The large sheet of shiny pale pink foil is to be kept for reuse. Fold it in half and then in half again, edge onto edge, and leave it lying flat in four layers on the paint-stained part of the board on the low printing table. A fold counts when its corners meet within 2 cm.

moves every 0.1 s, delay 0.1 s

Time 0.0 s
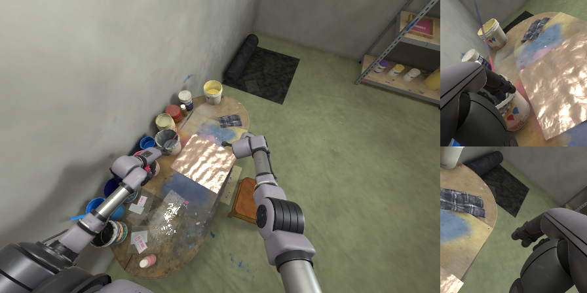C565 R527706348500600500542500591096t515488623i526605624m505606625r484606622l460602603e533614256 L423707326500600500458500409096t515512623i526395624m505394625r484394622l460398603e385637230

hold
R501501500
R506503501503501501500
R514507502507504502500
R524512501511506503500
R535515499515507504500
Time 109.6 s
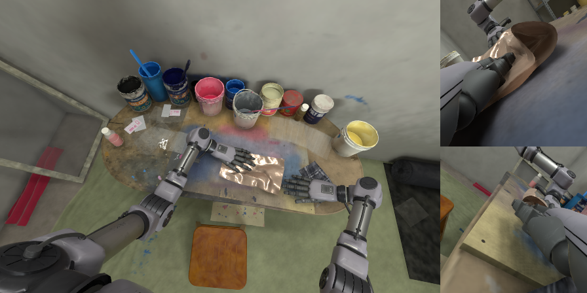C565 R584692282468594508408467523029t556604574i530643597m505653602r480645598l456622586e574636215 L512697319539591486414541531030t556396574i530357596m505346601r479352593l456378585e446645263

R511495495500501500500 Lr500502502
R507497497500501500500 Lr500501501
R503499498 Li499506506m500510510
hold
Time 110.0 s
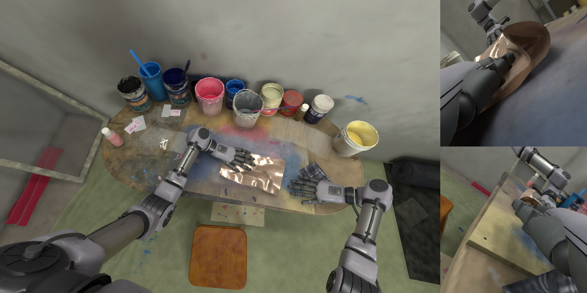C565 R589689281468594509409467525029t556604574i530643597m505653602r480645598l456622586e577635214 L512697319539591486414541531030t556396574i530357596m505346601r480355597l456378585e446645263

hold
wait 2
R499501498 Li499505506
hold
Lm500510510
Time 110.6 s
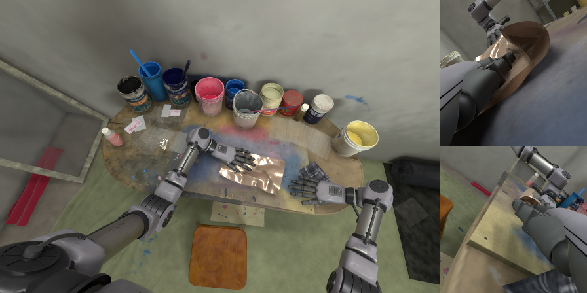C565 R589689280469595509409467525029t556604574i530643597m505653602r480645598l456622586e577635214 L512697319539591486414541531029t556396574i530357597m505346602r480355597l456378585e446645263

hold
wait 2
R495490508500501500500
R489481517500502501500
R484478523500502501500
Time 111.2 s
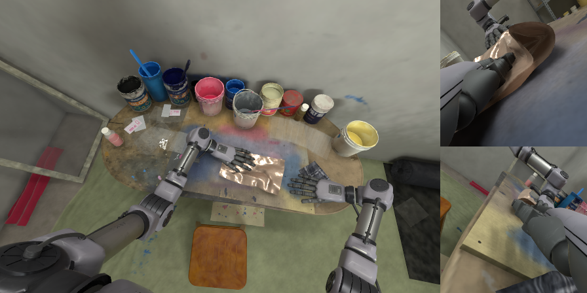C565 R588687283469594509409467526029t556604574i530643597m505653602r480645598l456622586e577635214 L512697319539591486414541531029t556396574i530357597m505346602r480355597l456378585e446645263

R480482524500503501500
R473489524501503501500
R468497522501503502500
R465503520500503502500
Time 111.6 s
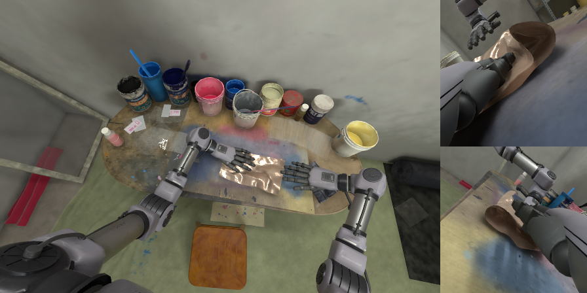C565 R578680293468594511411466529029t556604574i530643597m505653602r480645598l456622586e572636218 L512697319539591486414541531029t556396574i530357597m505346602r480355597l456378585e446645263

R467507519500503501500
R472517515 Lm500511510
R478527510
R485529506
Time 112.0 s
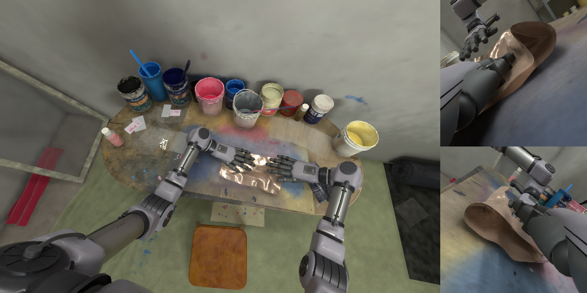C565 R565685301466593512412464532029t556604574i530643597m505653602r480645598l456622586e563638223 L512697319539591486414541531029t556396574i530357597m505346601r480355597l456378585e446645263

R490525502 Lm500511511
R492515496 Li499505505
R492507490 Lm500510511
R492503487i500498502
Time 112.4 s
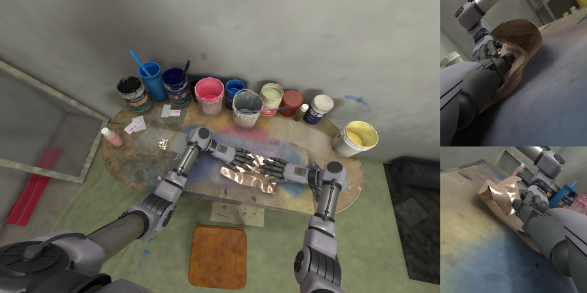C565 R561693301466593512412464532029t555604574i530644595m505653602r480645598l456622586e560637225 L512697319539591486414541531029t555396574i530357597m505347602r480355597l456378585e446645263

R493502487i500498502
R493502487
R493502486500499500500t502499500i500499502
R493502487 Lt501501501
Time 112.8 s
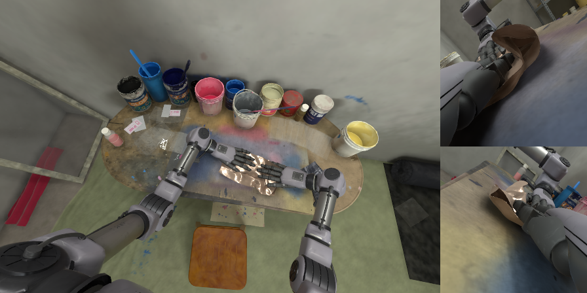C565 R559694297466593512412464532028t554605574i530643597m505653602r480645598l456622586e557641220 L512697319539591486415541531029t555395574i530357597m505346602r480355597l456378585e446645263

R493502487500498500500i500500501 Lt502501501
R492502486t503499500
R492502486i500501499 Lm500511510
R492502486501498499500t505498500i500502497 Li499504505
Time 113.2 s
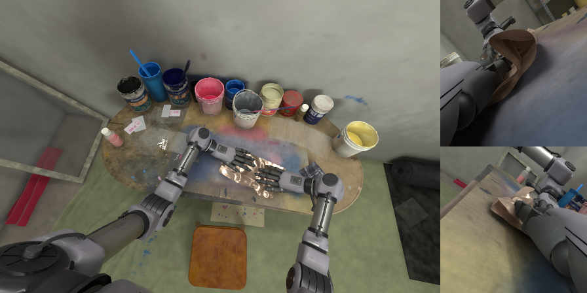C565 R556694293466593512412464532028t553605574i530643598m505653602r480645598l456622585e555644215 L512697319539591486415541532029t554396575i530357597m505346602r480355597l456378585e446645263

R492502485 Lt503501500
R491503485i500502496
R491503485500497500500t503499500i500502497 Lt502501499
Rr500499500 Lt503501499
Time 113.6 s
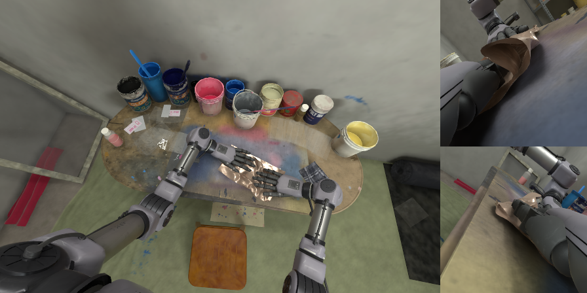C565 R553694289466593512412464532029t556604574i530642598m505653602r480645597l456622585e552646210 L512697319539591486415541532030t556396575i530357597m505347602r480355597l456378585e446645263

R497503492i500502496 Lt502501499i499505505
Ri500502496r500498501
Ri500502495r500498502 Lt501500500
Ri500503494 Li499505505
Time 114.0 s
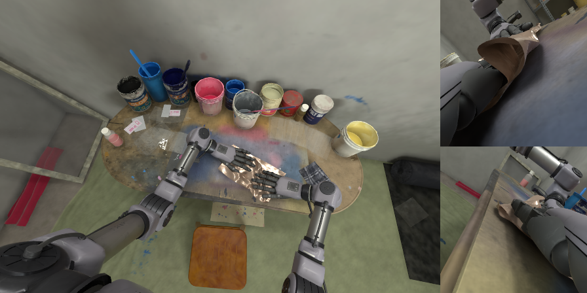C565 R552694287465593512412463531029t556604574i530643598m505653602r480645596l456622585e551647209 L512697319539591486415541532030t556397574i530357597m505347602r480355597l456378585e446645263

R499502497t501499500i501504492r500498503
Ri500502495
Rt501500500i500502496 Lr500501501
Ri500500501r500497503 Lm500510511
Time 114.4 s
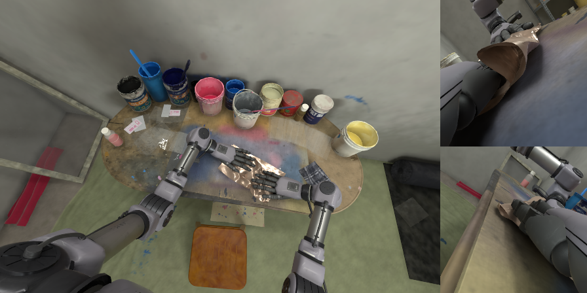C565 R552695287465593512412463531031t556603574i531646591m505653602r480645596l456622585e551647209 L512697319539591486415541532029t556396574i530357597m505347602r480355597l456378585e446645263

Ri500499502r500497503 Lt500501500
Ri500497506
Rt499500500r500498503 Lm500510510
Ri500497505 Lt501500500m500511510
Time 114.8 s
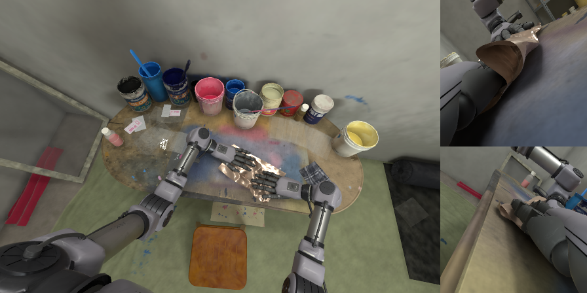C565 R552695287465593512412463530031t557604574i531645593m505653602r480644597l456622585e552647209 L512697319539591486415541532030t555397574i530357597m505346602r480355597l456378585e446645263

Ri500497505 Lt499499500r500500501
Lm500510510
Ri500497504 Lt500500501
Lt501500500r501500500
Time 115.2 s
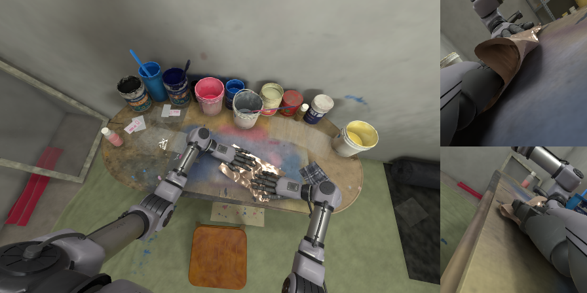C565 R552695287465593512412463530030t555604574i530644597m505653602r480644598l456622585e552647209 L512697319539591486415541532029t555396574i530357597m505346602r480355597l456378585e446645263

Lr500499499
Ri500499501r500499501
Ri500499501
R500499498 Li499505506r500500499
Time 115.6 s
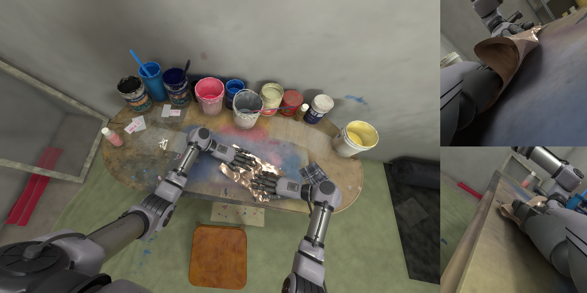C565 R552695287465593512412463530029t556604574i530643598m505653602r480644598l456622585e552647209 L512697319539591486415541531029t555396574i530357597m505346602r480354596l456378585e446645263

R503491498500500499500
R509483497500501499500i500499500 Li499505506
R520480494500504499500i500500499r500501499 Li499505506m500511511
R529481490500506500500i500501498 Li499505506
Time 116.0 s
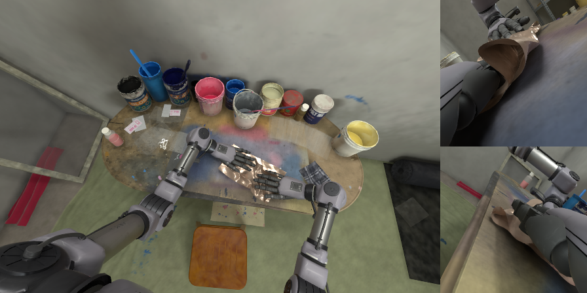C565 R555690286466593512412464531029t556604574i530641599m505653602r480643599l456622585e553647208 L512697319539591486414541531029t556396574i530357597m505346602r480355598l456378585e446645263

R534484487500506500500
R536487487500506500500i500501499
R536491485500506500500 Lm500511510r500499497
R535495484500505501500 Li499505505r500499496
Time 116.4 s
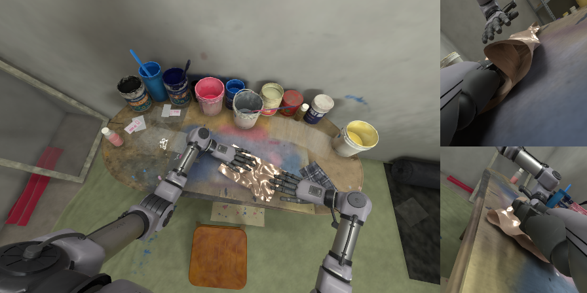C565 R569683281468594515415465539029t556604574i530643597m505653602r480644598l456622585e564645200 L512697319539591486414541531029t556396574i530357597m505347602r480355598l456378585e446645263

R531499484500504501500r500500499
R526500487500504500500 Li499505505r500498495
R514501492 Li499505505r500500501
Li499505505m500511511r500502504
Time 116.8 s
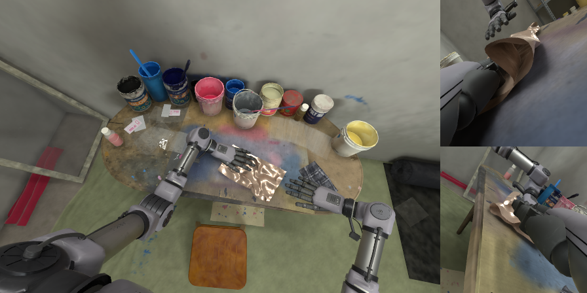C565 R582682275469593517418464545029t556604574i530643597m505653602r480644598l456622585e575642192 L512697319539591486414541531029t556396574i530357597m505347602r480354594l456378585e446645263

R499500500 Li499505505r500502504
Li499505505
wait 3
Lm500511511
hold
Li499505506
Li499505506
R491502498500501500500 Li499505506
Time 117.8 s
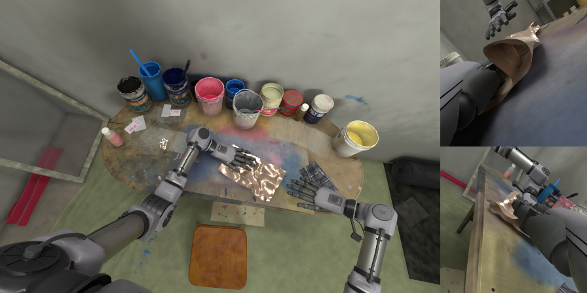C565 R582682275469593517418464545029t556604574i530643597m505653602r480644597l456622585e576641192 L512697319539591486414541531029t556396574i530357597m505347602r480355597l456378585e446645263

R478503496500502500500
R468505493500503500500
R466505492500503500500
R466506493500503500500
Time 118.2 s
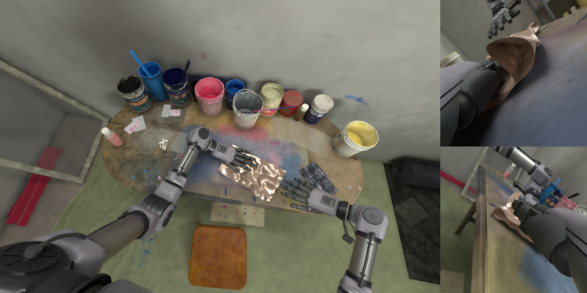C565 R574684274469594518419465547029t556604574i530643597m505653602r480644597l456622585e571644187 L512697319539591486414541531029t556396574i530357597m505347602r480355597l456378585e446645263

R466508496
R472515499500502501500
R479524503
R489526503500500500500
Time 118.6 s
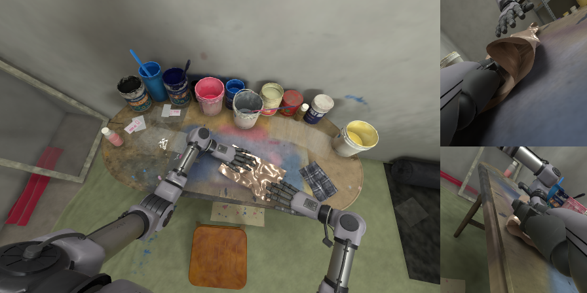C565 R561688273470593519421464550029t556604574i530643597m505653602r480644597l456622585e559649184 L512697319539591486414541531029t556396574i530357597m505347602r480355597l456378585e446645263

R496523502
R500515499
R500509498i500499502m500497504r500500501
Rm500495507
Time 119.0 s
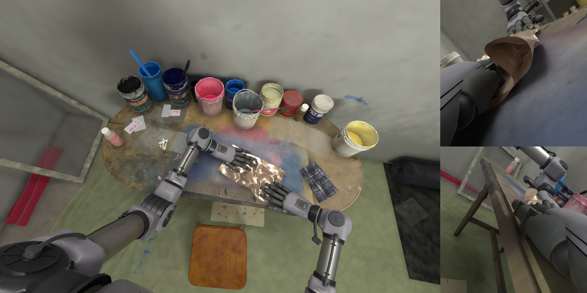C565 R558696274469593520421463549032t556604574i530644595m505658596r480645596l456622585e555650186 L512697319539591486414541531029t556396574i530357597m505347602r480355597l456378585e446645263

Ri500498503m500493509r500499502 Li499506505
Rm500492509r500498502 Li499506505
Rm500492510r500498503
Rm500492509
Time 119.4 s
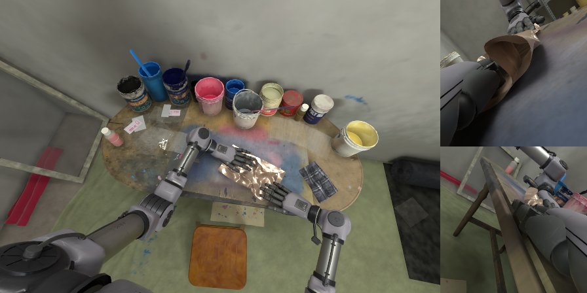C565 R558696274468593520421462549031t556604574i530644596m505656598r480646597l456622585e555650186 L512697319539591486414541531029t556396574i530357597m505347602r480355597l456378585e446645263

Ri500498502m500492509 L497505499i499505506
Rr500499501 L498500499i499505506
Ri500497502m500493508r500500499 L499494498501500505500i499505506
Rm500493508 L501491496501501504500
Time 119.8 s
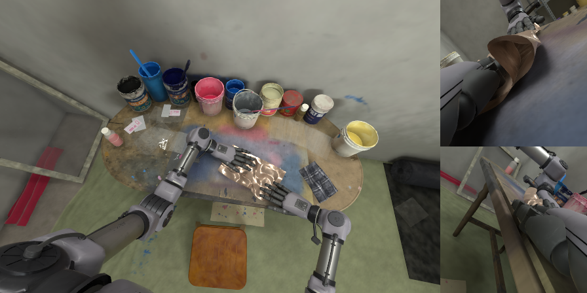C565 R558696274468593520421462549030t556604574i530644596m505654601r480645597l456622585e555650186 L512696319539591486414541531028t556396574i530358598m505348603r480355597l456378585e446645263

Rr500500499 L503491494500502503500i499501502m500507507
Rm500493507r500500499 L506494491500504502500i500497497m500503503
Ri500498503m500493507 L509498488500506501500i500495495m500499500
Rr500500498 L510500487500507501500m500498498
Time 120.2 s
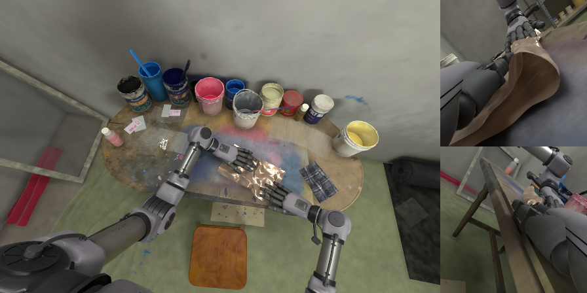C565 R558696274468592521422462549029t556604574i530642597m505653602r480644598l456622585e555650186 L514693317536592486414538534023t556396574i530361602m505356611r480355598l456378585e449646261

Ri500499502r500500498 L508501485500507501500i500498497m500497497
Rr500502496 L504501483500506501500m500497497
Rm500494506r500503494 L499502482501505501500m500494494
Ri500499501r500503494 L495503481501504501500t503501500m500494493
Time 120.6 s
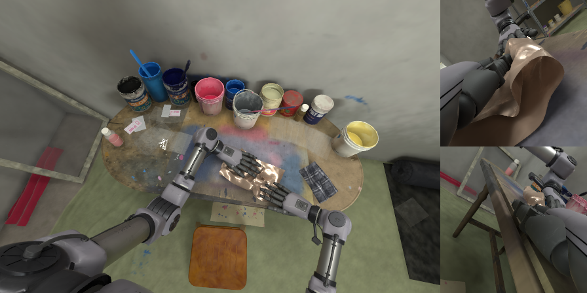C565 R558696274468592521421462548029t556604574i530642598m505653603r480644599l456622585e555650186 L517692312534592483417538541025t554395574i530357597m505353609r480355598l456378585e452645260

Rr500504492 L494503482501504500500m500494493
Ri500500501r499505491 L493502482500504500500t503502500i500501502m500494493
Rm500495506r500503492 L493501484t504502500
Rr500500497 L492502485501503501500t503502500m500497496
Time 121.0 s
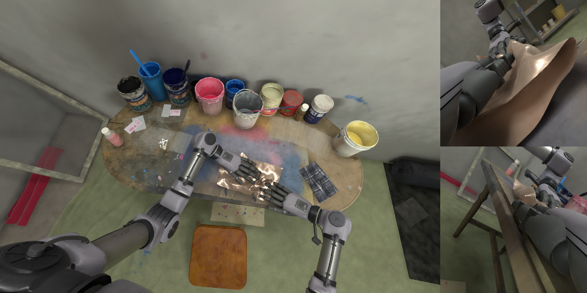C565 R558696274468592521421462548029t556604574i530643597m505653602r479649590l456622585e555650186 L515693306534592481419538544029t555396574i530356596m505347602r480355598l456378585e451647255

Rr500497503 L492502487
Rr500497505 L494501491m499500500
Ri500499501m500493507r501497506 Lt501500500i500501501
Rr500497506 Lm500501502
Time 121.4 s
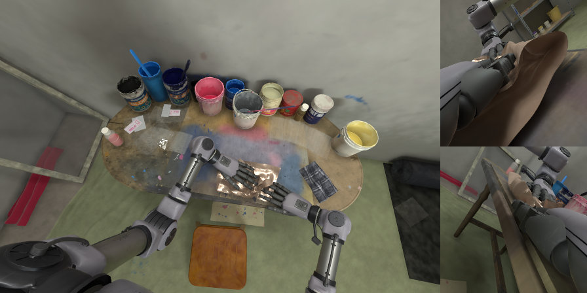C565 R558696274468593520421462548030t556604574i530644597m505654601r479649589l456622585e555650186 L512693301533593481419538545032t556397574i530356597m505344599r480355598l456378585e449649251

Ri500499500r501497505 Lm500502502
Ri500499500m500493507r500497505 Lm500502502
Ri500499499 Lm500502502
Ri500499499r500497504 L499501500500501500500t500500501
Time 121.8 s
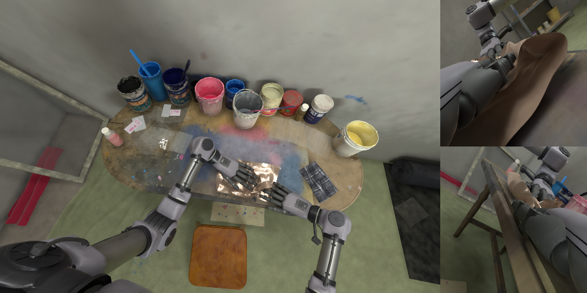C565 R558696274468592520421462548029t556604574i530643598m505653602r480647594l456622585e555650186 L512693301533593481419538546030t556397574i530357597m505345600r480355598l456378585e449649250

Ri500499499r500497504 Lm500502502
Ri500499498
Ri500500497r500498503 Lt499500499m500501502
Ri500502494 Lt499499499
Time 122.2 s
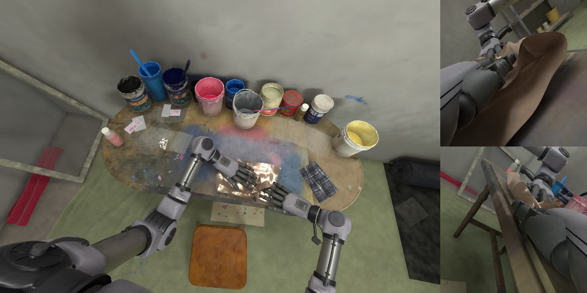C565 R558696274468592520421462548030t556604574i530643597m505653602r480645597l456622585e555650186 L512693301533593481420538546030t556397575i530357597m505347602r480355598l456378585e449649251

Ri500502496r500497503
Ri500502499 Li500500499
Ri500502500r501497504
Ri500501501
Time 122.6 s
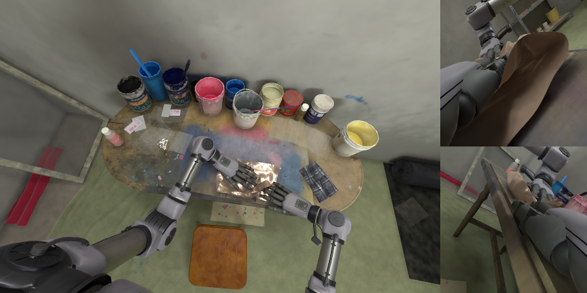C565 R558696274468593520421462548031t556604574i531645592m505654601r480645597l456622585e555650186 L512693301533593481420538546029t556396574i530357597m505347603r480355598l456378585e449649251

Ri500498504m500493508 Lt501500500m500500499
hold
Ri500497504r500498502 Lt501501500
Ri500497504 Lt497499500
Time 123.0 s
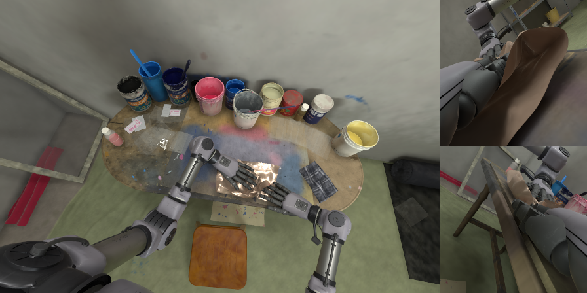C565 R558696274468592521421462548031t556604574i531646594m505654602r480645597l456622585e555650186 L512693301533593481420538546029t556396574i530357596m505347602r480355598l456378585e449649251

Rr500498502 Lt499500500
Ri500497503r501497503 L500497500t495498500
R500505499m500492508 L499486500t501500500i500500501
R500506499 L496477501500498500500
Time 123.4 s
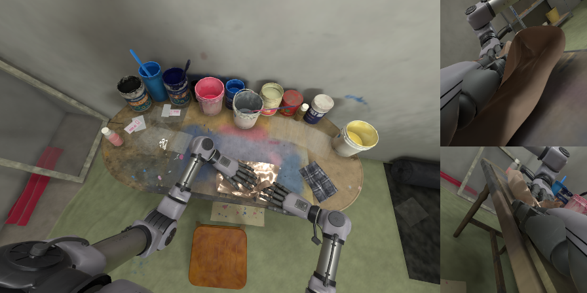C565 R558696274468592521421462548030t556604574i530644597m505654602r480645597l456622585e555650186 L512693301533593481420538546029t554396574i530357596m505347602r480355598l456378585e449649251

Ri500498501 L488476502500495500500
Rm500492508 L479481501500491500500t499500500
L470488499500488500500t501501500
Ri500498502r501496503 L465494497500486500500t500501500
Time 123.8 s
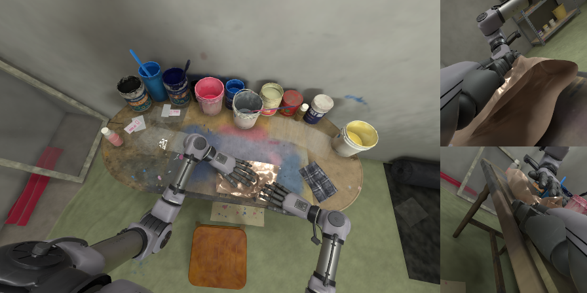C565 R558697274468592521421461548030t556604574i530643596m505654601r480645597l456622585e555650186 L507683302534593483417538540029t555396574i530357597m505347602r480355598l456378585e444650248

Ri500498503 L463496497500484500500t501500500
L465498498500485500500
Rm500492509 L467506498500486500500
Rr501496505 L472515498500489499500
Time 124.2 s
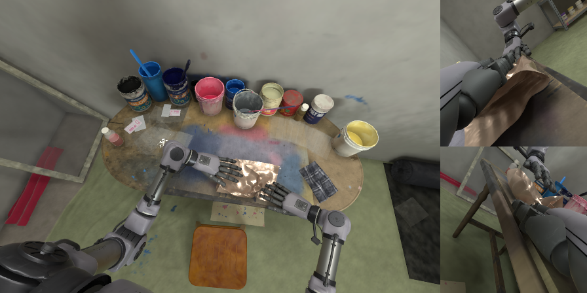C565 R558697274467592521421461548030t556604574i530643597m505654601r480644597l456622585e555650186 L493681301536593491410537522029t556396574i530357597m505347602r480355598l456378585e423651240

L479524497500492499500
Rm500491509 L486530498500494500500t501500500
Rr501497504 L493530499
L498524501
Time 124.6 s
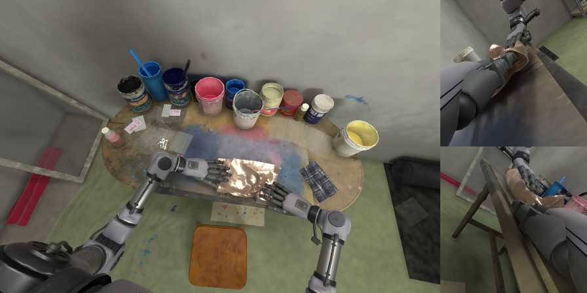C565 R558696274467592521422461548030t556604574i530643597m505654602r480644598l456622585e555650186 L484690301537593496408538509029t556396574i530357597m505347602r480355598l456378585e411649235

Rr501498503 L500513507500502500500t497499500
L499504512500505500500
L498501515501506501500i500501501
L499500516500506501500m500501502
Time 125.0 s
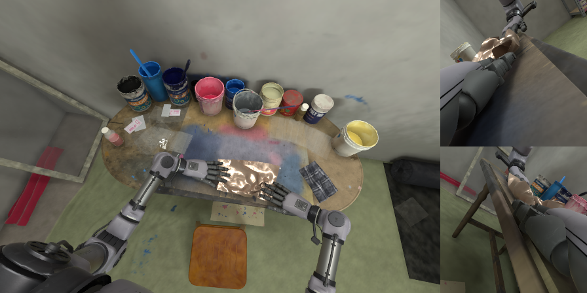C565 R558697274467592521422461548030t556604574i530643597m505654601r480645598l456622585e555650186 L483696303538592495408538512030t555396574i530356596m505346601r480355597l456378585e413649238

R501505498 L500500516500506501500t501501500
L500500516500506501500i500502502
L501501515500506501500m500502502
Rm500490509 L502501515500506501500
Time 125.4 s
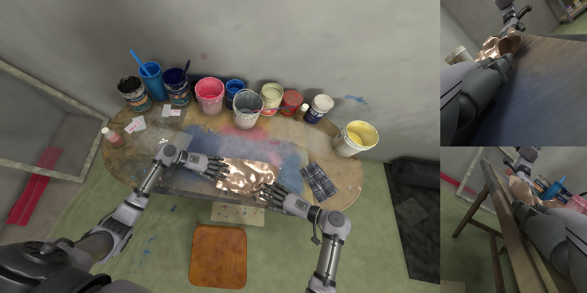C565 R558697274467592521422461548030t556604574i530643597m505654601r480645598l456622585e555650186 L483696310537592492410538520030t555396574i530356596m505346601r480355597l456378585e416649248

Ri500498503 L502501515500506501500m500502503
L502501515500506501500
L502500515500506501500m500503503
Rm500491510 L503500515500506501500
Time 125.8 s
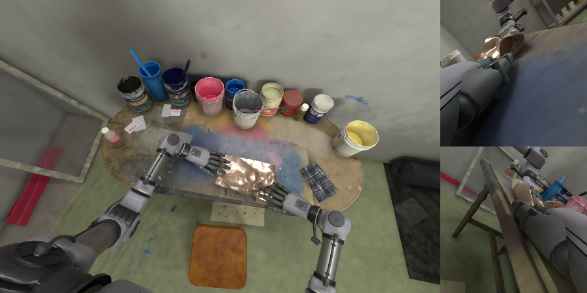C565 R558697274468592521422461548030t556604574i530644597m505653601r480645598l456622585e555650186 L484696316536592488412538529031t555396574i530356596m505345601r480355597l456378585e421647257

Ri500497503 L504501515500506501500i500502502
L504501515500506501500m500503503
Rm500490510 L503501515500505501500
Rr501498502 L503501515500505501500i500501502
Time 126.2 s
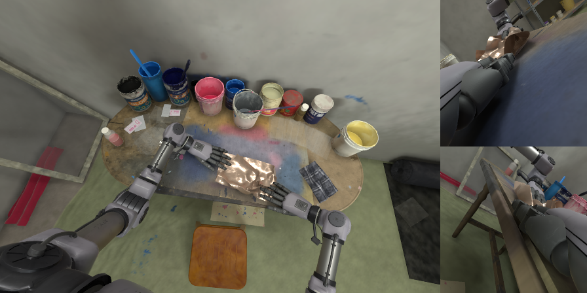C565 R558696274468592521422461548030t556604574i530644597m505654601r480645598l456622585e555650186 L486696322535592485415538537030t555396574i530357597m505346601r480355597l456378585e427645266

L504501514500505501500
L504501512500504501500m500503504
L502501508i500502502
hold
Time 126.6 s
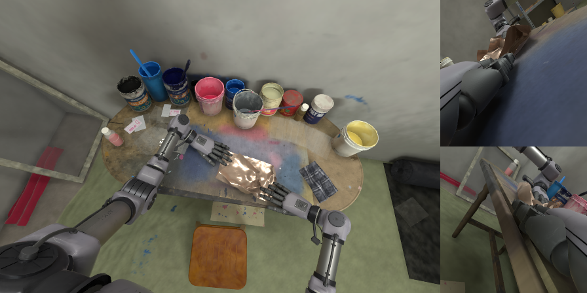C565 R558696274467592521422461548030t556604574i530643597m505654602r480644598l456622585e555650186 L488696328534592482419539543030t555396574i530356597m505346601r480355597l456378585e433640275

Rm500490510
Ri500497503
L499501499500500501500
Lm500503503
L497496500
L492487504
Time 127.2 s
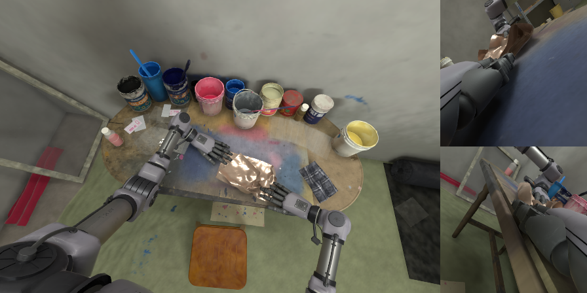C565 R558696274467592521422461548030t556604574i530643597m505653602r480644598l456622585e555650186 L488696329534592482419539544030t555396574i530357597m505346602r480355597l456378585e434640277

L490476505i500500501m500502502
L495468503i500499499m500499499
Rr500499501 L503468496m500498498
L513474489500501500500i500498497
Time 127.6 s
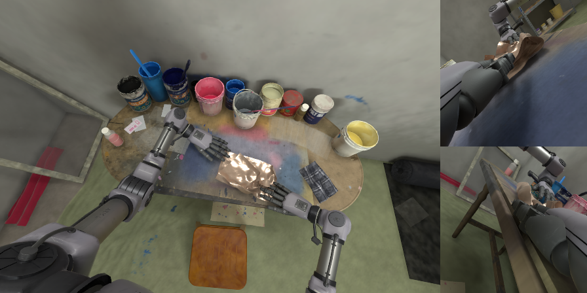C565 R558696274467592521422461548029t556604574i530643597m505653602r480644598l456622585e555650186 L485687330533593482418538544028t555396574i530357598m505349605r480355598l456378585e430640276

L521485482i500497497m500499498
L527494478500502500500m500499499
Rm500490511 L528503477i500498497
L527509478499502500500i500499498
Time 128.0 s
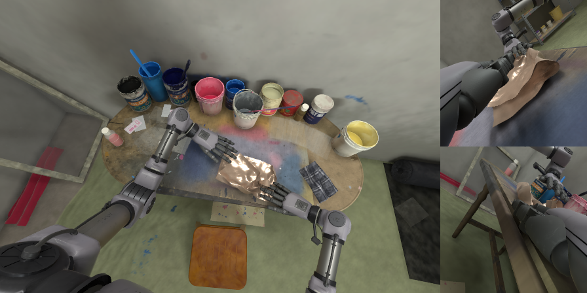C565 R558696274467592521422461548030t556604574i530643597m505653602r480644598l456622585e555650186 L493680324533593482419537545029t555396574i530357597m505347602r480355598l456378585e433643271

L520517482i500501500
L510527490500501500500
Rm500490510 L502532497
L499530500
